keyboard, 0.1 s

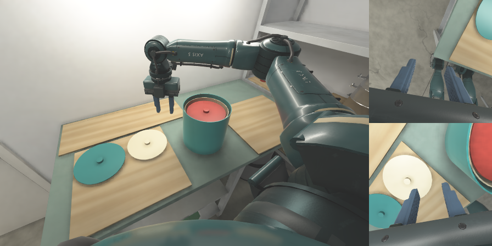R -72 334 447, 1 100 0, 99 -1 -14, 39. L -448 243 80, 0 100 0, 82 0 57, 50. Base. Head -35 42. Camera 524, 0 67 74, 100 0 0

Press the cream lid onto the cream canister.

R> a15 f18 s2
